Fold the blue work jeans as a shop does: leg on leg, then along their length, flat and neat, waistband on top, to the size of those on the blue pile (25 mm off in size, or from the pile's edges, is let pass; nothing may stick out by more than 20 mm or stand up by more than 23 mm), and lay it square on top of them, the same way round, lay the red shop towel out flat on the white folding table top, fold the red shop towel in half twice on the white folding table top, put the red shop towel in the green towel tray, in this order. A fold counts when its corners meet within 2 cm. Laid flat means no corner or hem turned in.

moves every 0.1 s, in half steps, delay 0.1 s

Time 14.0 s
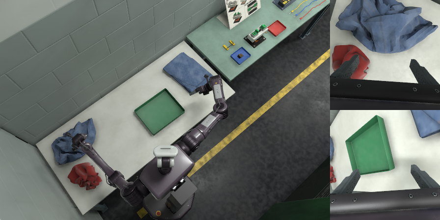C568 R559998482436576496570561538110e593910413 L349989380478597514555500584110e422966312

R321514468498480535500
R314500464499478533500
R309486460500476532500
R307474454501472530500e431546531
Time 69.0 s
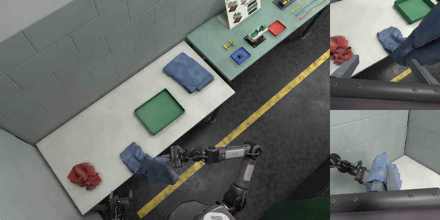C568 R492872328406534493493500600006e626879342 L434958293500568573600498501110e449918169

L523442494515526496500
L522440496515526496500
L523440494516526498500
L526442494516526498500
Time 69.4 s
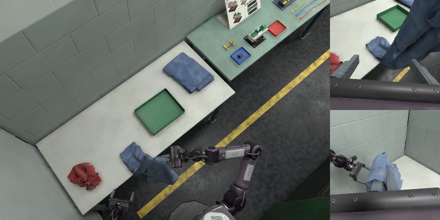C568 R492872328406534493493500600006e626879342 L439946292517559579598497481110e450913166

L526442494517526497500
L526442494516526498500
L528440495516526498500
L522450496512522496500
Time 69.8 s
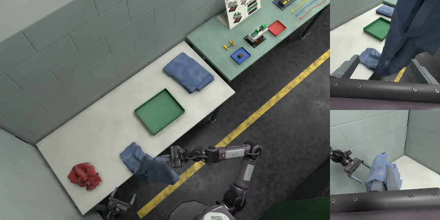C568 R492872328406534493493500600006e626879342 L443934291532551580593499463110e451912165

L512474496507512497500
L507492497
hold
hold
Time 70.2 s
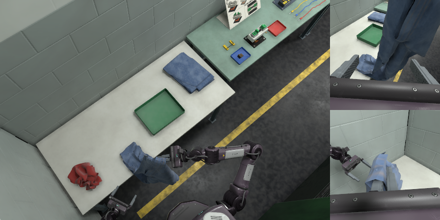C568 R491872328406534493493500600006e626879342 L445929291539547579590500456110e450913167

hold
hold
L506500499
hold
L505500496
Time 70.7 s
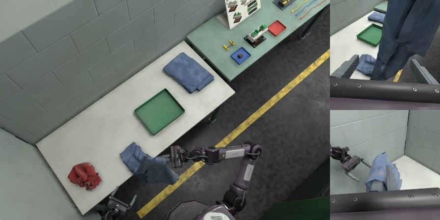C568 R492872328406534493493500600006e626879342 L445930291539547579590499456110e450913167

hold
hold
L504498498
hold
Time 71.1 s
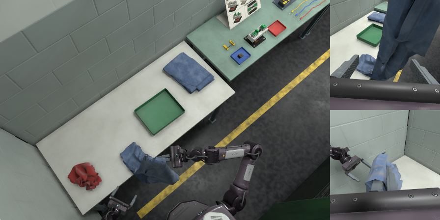C568 R492872328406534493493500600006e626879342 L445930291539547579590499456110e450913167

hold
hold
hold
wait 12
R512496489497490501500 L510504490500502500500
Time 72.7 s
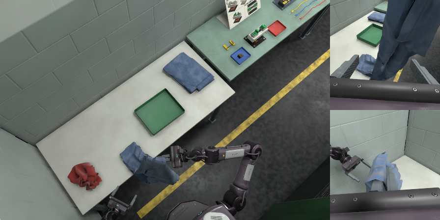C568 R492872328406534493493500600006e626879342 L445930291539547579590499456110e450913167

R520498482497480501500 L516510484502506501500
R524498482500478500500 L517510482502508501500
R524496482500478500500 L517510482501508498500
R522496481499478502500 L517512482501508498500
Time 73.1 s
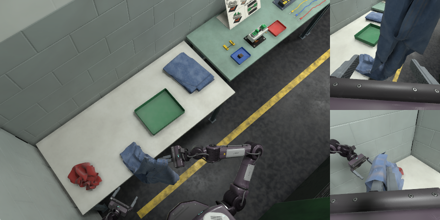C568 R494872325408535483481500598006e627881342 L447931289542546578588500453110e451911164

R522496481499478502500 L515512481501508498500
R524494482500478500500 L513510480501506498500
R526494484500478500500 L515510481502506501500
R527496482500478500500 L515510481502508501500
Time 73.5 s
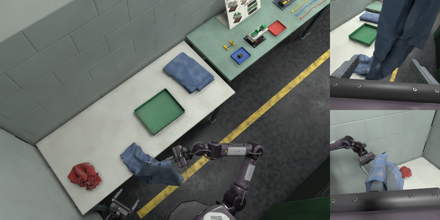C568 R499872321413535466464500593006e630884342 L450935285547545576585499447110e453906161

R526496484500478500500 L515510481501508498500
R524498482498478499500 L515510481501508498500
R524498482498478499500 L514510483503508499500
R524496482500478500500 L515510481501508498500
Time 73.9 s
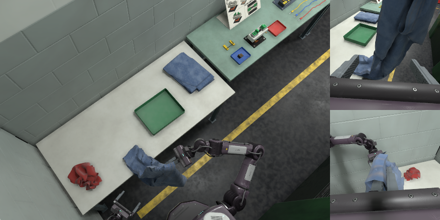C568 R503872318419536454450500587006e630885342 L452937282551544574582499443110e454904159

R524496482500478500500 L515510481501506498500
R525496481500478500500 L515510481502506501500
R527496482499478502500e497496501 L515510481502508501500
R526496484497478501500 L514508483501508498500
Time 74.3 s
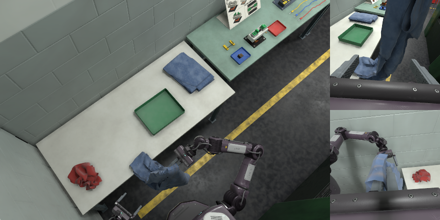C568 R509872314429537440435499576006e630885342 L455940278556543571578500438110e455900158

R527498485498478499500 L514508483501508498500
R526498484500478500500 L515510481501508498500
R526494484500478500500 L513508480501506498500
R527492482500478500500 L515506481502506501500
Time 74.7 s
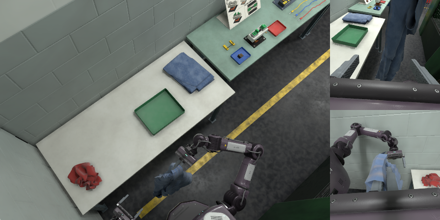C568 R513872311439537430425500566006e629885343 L457942276560542568575499434110e456899158

R527496482500478500500 L515508481502508501500
R527498485498478499500 L515508481501508498500
R527498489498480499500 L511510483501508498500
R517498492498488499500 L508506488
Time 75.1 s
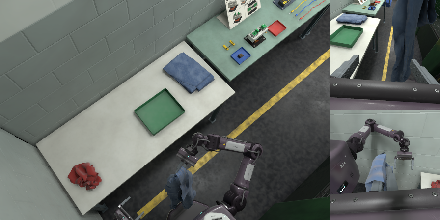C568 R519872307453537420414500551006e627884343 L460944272565541565571500429110e456897157

hold
hold
hold
hold
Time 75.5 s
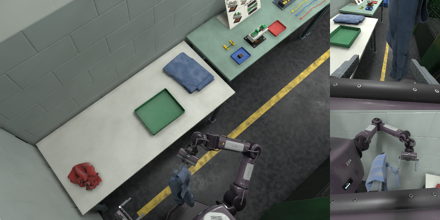C568 R520872307456537419412500548006e627884343 L460945271566540564570500428110e456897157

hold
hold
hold
hold
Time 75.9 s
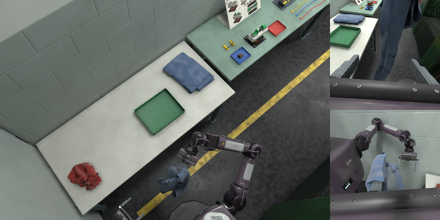C568 R520872307455537419412500548006e627884343 L460945271566540564570500428110e456897157

hold
hold
hold
hold
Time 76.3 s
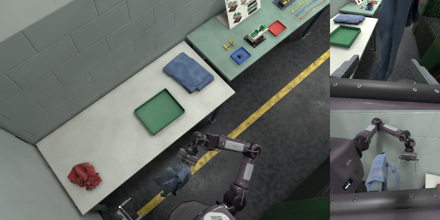C568 R520872307455537419412500548006e627884343 L460945271566540564570500428110e456897157

hold
hold
hold
hold
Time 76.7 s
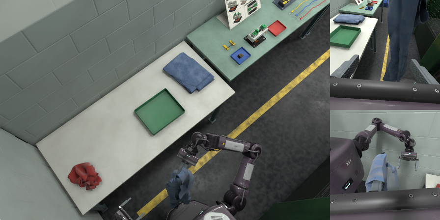C568 R520872307455537419412500548006e627884343 L460945271566540564570500428110e456897157

hold
hold
hold
hold
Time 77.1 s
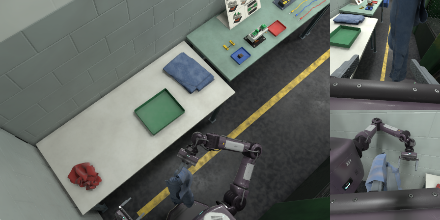C568 R520872307455537419412500548006e627884343 L460945271566540564570500428110e456897157

hold
hold
hold
hold
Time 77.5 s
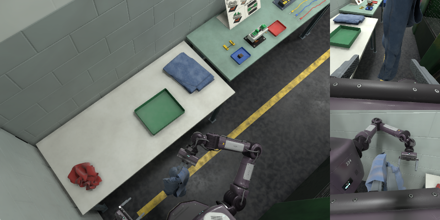C568 R520872307455537419412500548006e627884343 L460945271566540564570500428110e456897157

hold
hold
hold
hold
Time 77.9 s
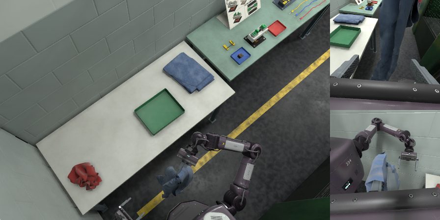C568 R520872307455537419412500548006e627884343 L460945271566540564570500428110e456897157

hold
hold
hold
hold
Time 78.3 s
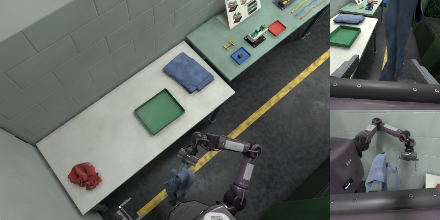C568 R520872307455537419412500548006e627884343 L460945271566540564570500428110e456897157

hold
hold
hold
hold
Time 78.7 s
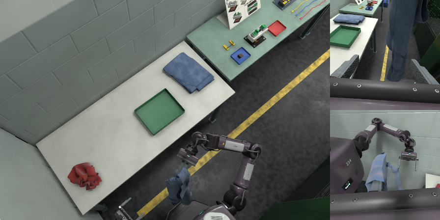C568 R520872307455537419412500548006e627884343 L460945271566540564570500428110e456897157

hold
hold
hold
hold
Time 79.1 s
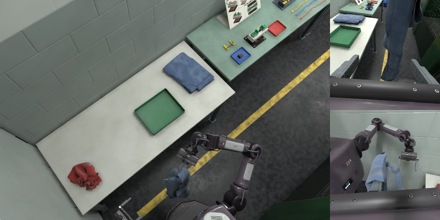C568 R520872307455537419412500548006e627884343 L460945271566540564570500428110e456897157

hold
hold
hold
hold
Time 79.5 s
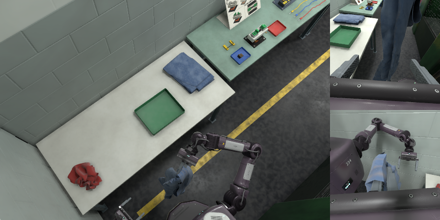C568 R520872307455537419412500548006e627884343 L460945271566540564570500428110e456897157

hold
hold
hold
hold
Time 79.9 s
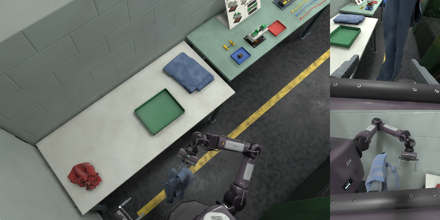C568 R520872307455537419412500548006e627884343 L460945271566540564570500428110e456897157

hold
hold
hold
hold
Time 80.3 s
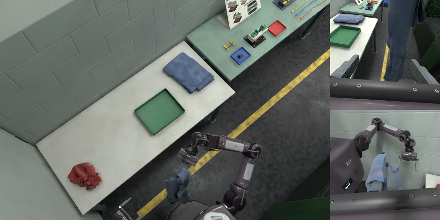C568 R520872307455537419412500548006e627884343 L460945271566540564570500428110e456897157

hold
hold
hold
hold
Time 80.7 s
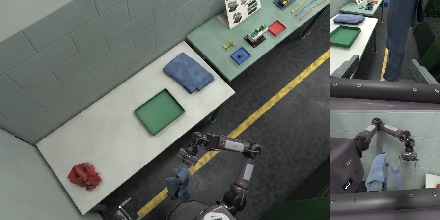C568 R520872307455537419412500548006e627884343 L460945271566540564570500428110e456897157

hold
hold
hold
hold
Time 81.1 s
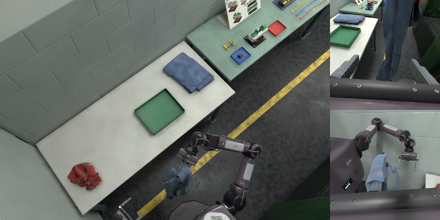C568 R520872307455537419412500548006e627884343 L460945271566540564570500428110e456897157

hold
hold
hold
hold
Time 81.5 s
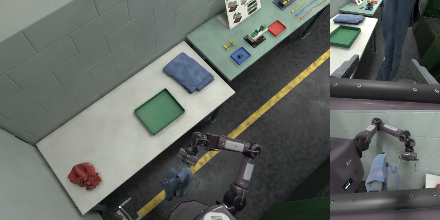C568 R520872307455537419412500548006e627884343 L460945271566540564570500428110e456897157

hold
hold
hold
hold
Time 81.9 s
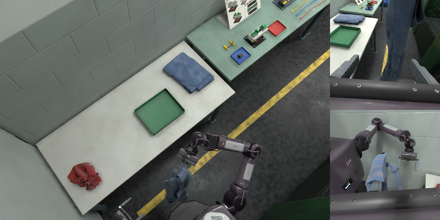C568 R520872307455537419412500548006e627884343 L460945271566540564570500428110e456897157

hold
hold
hold
hold
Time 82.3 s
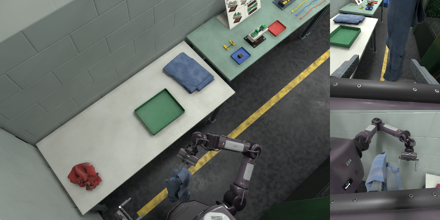C568 R520872307455537419412500548006e627884343 L460945271566540564570500428110e456897157

hold
hold
hold
hold
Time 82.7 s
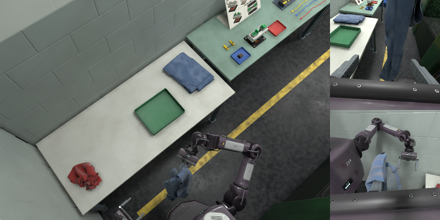C568 R520872307455537419412500548006e627884343 L460945271566540564570500428110e456897157

hold
hold
hold
hold
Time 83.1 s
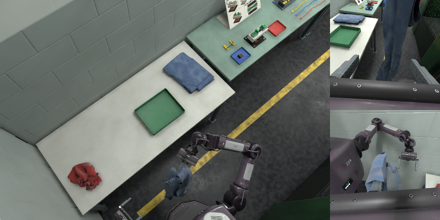C568 R520872307455537419412500548006e627884343 L460945271566540564570500428110e456897157

hold
hold
hold
hold
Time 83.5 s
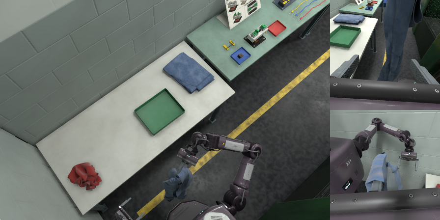C568 R520872307455537419412500548006e627884343 L460945271566540564570500428110e456897157

hold
hold
hold
hold
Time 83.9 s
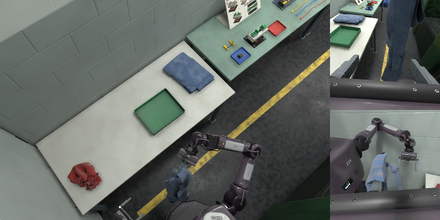C568 R520872307455537419412500548006e627884343 L460945271566540564570500428110e456897157

hold
hold
hold
hold
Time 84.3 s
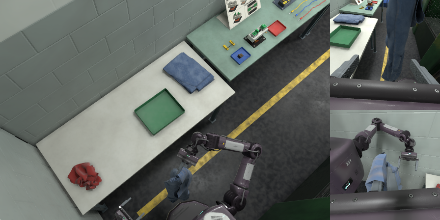C568 R520872307455537419412500548006e627884343 L460945271566540564570500428110e456897157

hold
hold
hold
hold
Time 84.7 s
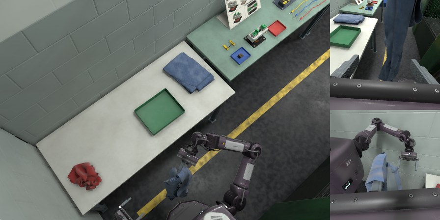C568 R520872307455537419412500548006e627884343 L460945271566540564570500428110e456897157

hold
hold
hold
hold
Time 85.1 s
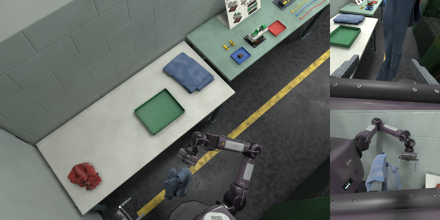C568 R520872307455537419412500548006e627884343 L460945271566540564570500428110e456897157

hold
hold
hold
hold
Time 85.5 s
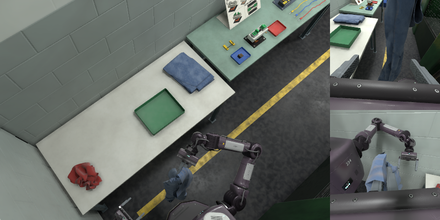C568 R520872307455537419412500548006e627884343 L460945271566540564570500428110e456897157

hold
hold
hold
hold
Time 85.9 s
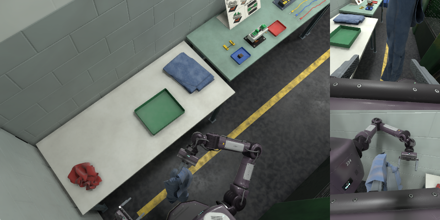C568 R520872307455537419412500548006e627884343 L460945271566540564570500428110e456897157

hold
hold
hold
hold
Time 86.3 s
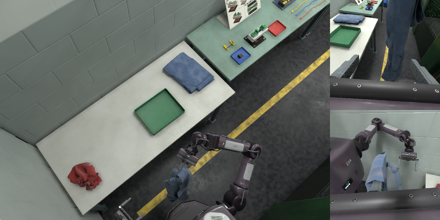C568 R520872307455537419412500548006e627884343 L460945271566540564570500428110e456897157

hold
hold
hold
hold
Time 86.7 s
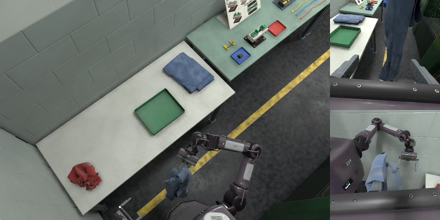C568 R520872307455537419412500548006e627884343 L460945271566540564570500428110e456897157

hold
hold
hold
hold
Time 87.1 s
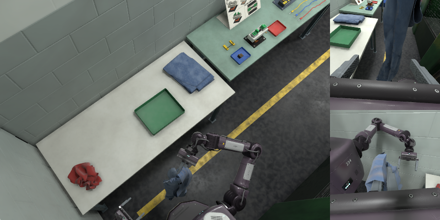C568 R520872307455537419412500548006e627884343 L460945271566540564570500428110e456897157

hold
hold
hold
hold
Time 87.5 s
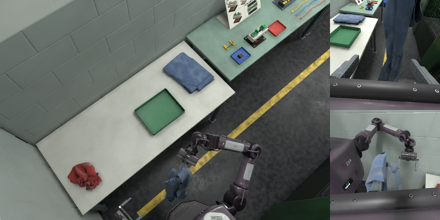C568 R520872307455537419412500548006e627884343 L460945271566540564570500428110e456897157

hold
hold
hold
hold
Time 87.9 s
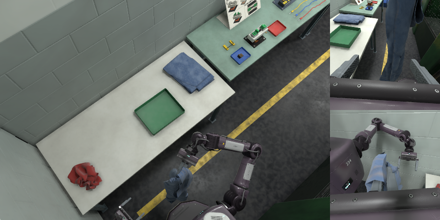C568 R520872307455537419412500548006e627884343 L460945271566540564570500428110e456897157

hold
hold
hold
hold
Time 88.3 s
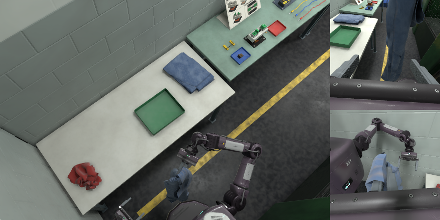C568 R520872307455537419412500548006e627884343 L460945271566540564570500428110e456897157

hold
hold
hold
hold
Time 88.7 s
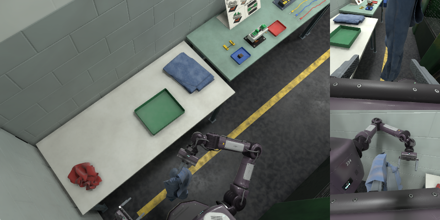C568 R520872307455537419412500548006e627884343 L460945271566540564570500428110e456897157

hold
R497498508e487502501 L511498502e499520502
R492498516 L517498507
R488496518 L519496508
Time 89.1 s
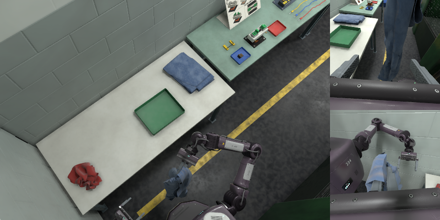C568 R520872308455537419412500548006e626884343 L460945271566540564570500428110e456898157

R485494519 L517494507501500498500
R485498519 L517496507
R486496517 L517498507
R488496518 L518498505
